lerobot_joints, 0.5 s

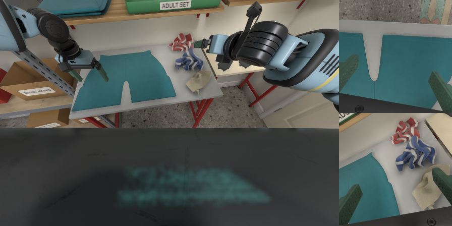R joints 92 48 -69 124 35 -72 -104, 564 -158 1087, 82 21 -54, 11 -97 -22, 110. L joints -37 135 38 95 113 -63 33, 513 347 974, 0 0 -100, 0 100 0, 110. Torso joints 460. Base. Head 0 63. Camera 143 0 1357, 46 0 -89, 0 -100 0
{"right_j1.pos": 92.2, "right_j2.pos": 48.2, "right_j3.pos": -69.4, "right_j4.pos": 124.4, "right_j5.pos": 34.8, "right_j6.pos": -72.0, "right_j7.pos": -103.6, "right_grip.pos": 100, "left_j1.pos": -37.3, "left_j2.pos": 134.5, "left_j3.pos": 37.8, "left_j4.pos": 94.8, "left_j5.pos": 112.7, "left_j6.pos": -62.8, "left_j7.pos": 33.4, "left_grip.pos": 100, "t1.pos": 460.1, "forward.pos": 0.0, "left.pos": 0.0, "turn_left.pos": 0.0, "pan.pos": 0.1, "tilt.pos": 62.9}

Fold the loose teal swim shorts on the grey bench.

{"right_j1.pos": 94.3, "right_j2.pos": 47.8, "right_j3.pos": -66.7, "right_j4.pos": 126.9, "right_j5.pos": 55.6, "right_j6.pos": -89.5, "right_j7.pos": -104.9, "right_grip.pos": 100, "left_j1.pos": -37.5, "left_j2.pos": 134.6, "left_j3.pos": 37.8, "left_j4.pos": 94.7, "left_j5.pos": 112.7, "left_j6.pos": -62.7, "left_j7.pos": 33.3, "left_grip.pos": 100, "t1.pos": 460.5, "forward.pos": 0.0, "left.pos": 0.0, "turn_left.pos": 0.0, "pan.pos": 0.1, "tilt.pos": 62.8}
